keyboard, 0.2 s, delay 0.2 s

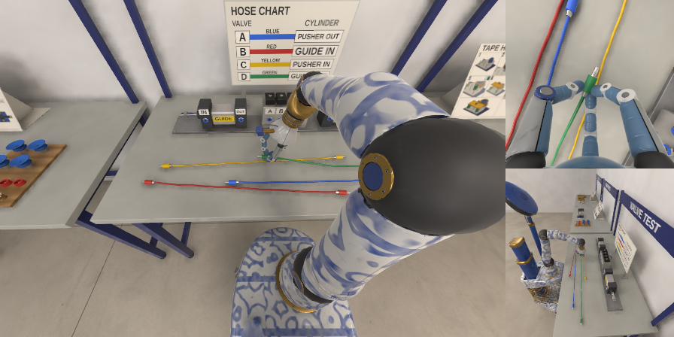R 56 441 397, -35 94 0, 10 4 99, 8, tips 0 -18 146, 6 7 144, -6 6 143. Base. Head 0 53. Camera 505, 0 79 61, 100 0 0

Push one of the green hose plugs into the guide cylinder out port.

> a9 r8 w10 e8 x8 thumb 0 1 -1 index -1 -1 -1 middle 2 -1 -1
